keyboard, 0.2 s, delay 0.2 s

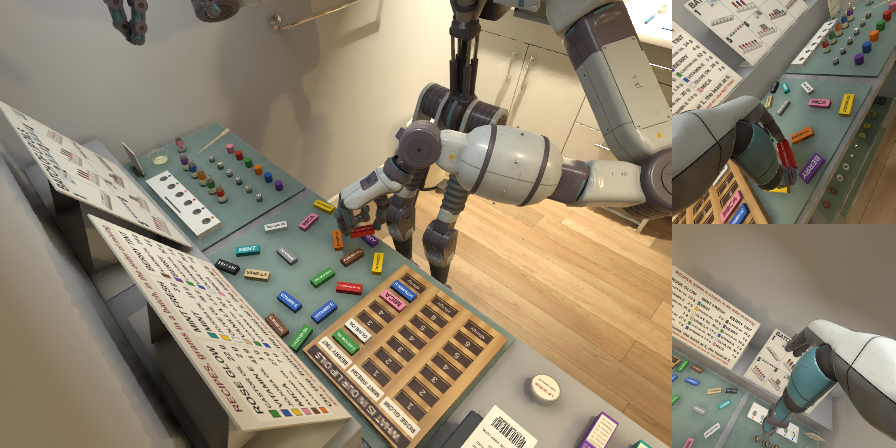R -275 235 710, 0 100 0, -71 0 -71, 119, tips 21 -13 152, 30 130 154, 6 130 155. L 30 697 670, 1 100 -1, 97 0 22, 32, tips 21 -22 153, 21 -95 154, 9 -54 80. Camera 782, -3 71 70, 100 4 0

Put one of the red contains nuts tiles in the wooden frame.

L> d23 f1 s26 e13 x15
